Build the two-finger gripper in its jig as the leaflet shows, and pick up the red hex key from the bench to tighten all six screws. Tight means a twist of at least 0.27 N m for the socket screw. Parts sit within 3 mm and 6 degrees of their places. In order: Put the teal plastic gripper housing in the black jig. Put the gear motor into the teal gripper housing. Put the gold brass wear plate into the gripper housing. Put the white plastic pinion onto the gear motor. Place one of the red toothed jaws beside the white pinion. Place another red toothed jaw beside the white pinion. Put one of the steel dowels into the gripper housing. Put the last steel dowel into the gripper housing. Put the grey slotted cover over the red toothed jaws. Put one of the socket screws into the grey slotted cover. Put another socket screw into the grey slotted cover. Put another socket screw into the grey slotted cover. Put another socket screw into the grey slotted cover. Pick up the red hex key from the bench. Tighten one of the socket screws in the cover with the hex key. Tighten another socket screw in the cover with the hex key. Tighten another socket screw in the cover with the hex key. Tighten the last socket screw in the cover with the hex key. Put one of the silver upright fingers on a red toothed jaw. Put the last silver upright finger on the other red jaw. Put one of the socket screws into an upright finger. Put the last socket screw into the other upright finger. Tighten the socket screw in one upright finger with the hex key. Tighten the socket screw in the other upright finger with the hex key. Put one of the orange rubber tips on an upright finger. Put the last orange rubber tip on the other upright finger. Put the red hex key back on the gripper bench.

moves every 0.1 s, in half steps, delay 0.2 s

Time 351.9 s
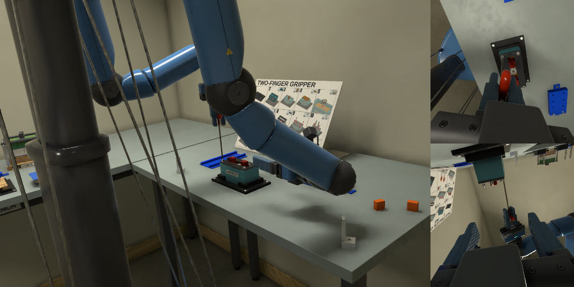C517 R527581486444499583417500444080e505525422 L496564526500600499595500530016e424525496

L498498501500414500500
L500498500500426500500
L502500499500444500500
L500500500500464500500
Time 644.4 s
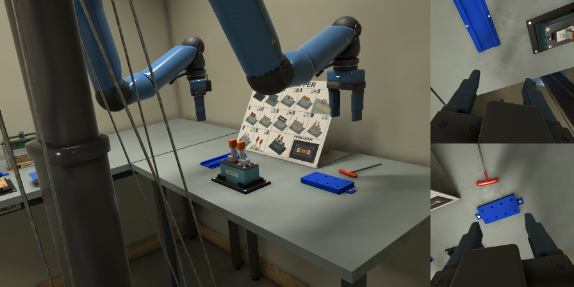C517 R585563499499600500544500410070e527520446 L481563553500600500510500401070e426529501

hold
hold
hold
hold
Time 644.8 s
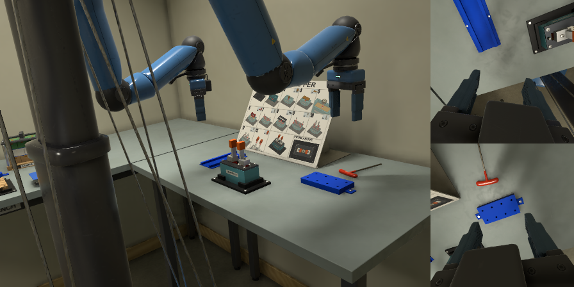C517 R585562499499600500544500410070e527520446 L481563553500600500510500401070e426529501

hold
hold
hold
hold
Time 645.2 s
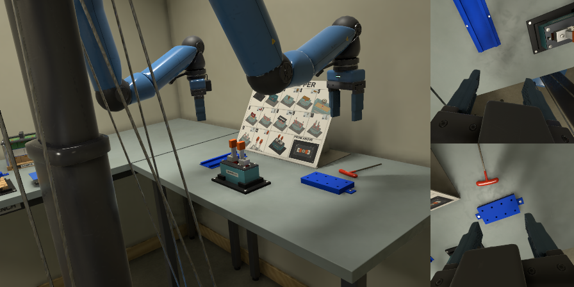C517 R585562499499600500544500410070e527520446 L481563553500600500510500401070e426529501

done
